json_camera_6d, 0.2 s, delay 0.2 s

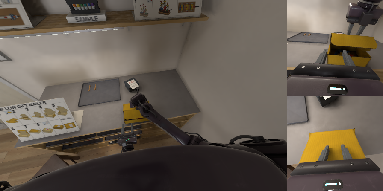R -42 75 737, -5 24 97, 99 -12 8, 40. L -114 213 672, -14 -71 69, 99 -12 8, 51. Base. Head -9 54. Camera 1606, 0 -58 -81
{"right": {"position": [-0.042, 0.075, 0.737], "rotation": [-0.134, -0.965, 0.227, 0.990, -0.118, 0.082], "gripper": 0.040}, "left": {"position": [-0.114, 0.213, 0.672], "rotation": [-0.022, -0.698, -0.716, 0.990, -0.116, 0.082], "gripper": 0.051}, "base": [0.000, 0.000, 0.000], "head": [-0.150, 0.950]}

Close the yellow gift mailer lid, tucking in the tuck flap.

{"right": {"position": [-0.042, 0.075, 0.737], "rotation": [-0.134, -0.964, 0.228, 0.990, -0.118, 0.082], "gripper": 0.040}, "left": {"position": [-0.073, 0.185, 0.651], "rotation": [-0.023, -0.711, -0.703, 0.990, -0.114, 0.084], "gripper": 0.051}, "base": [0.000, 0.000, 0.000], "head": [-0.151, 0.950]}
